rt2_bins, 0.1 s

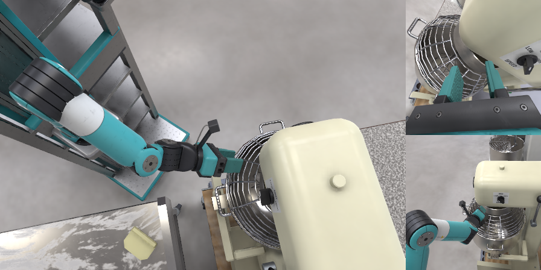R 688 37 1340, 77 50 -40, 60 -32 74, 40. Camera 693 -123 2137, -14 21 -97, 83 55 0

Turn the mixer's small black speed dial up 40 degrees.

0 138 116 135 131 115 131 147
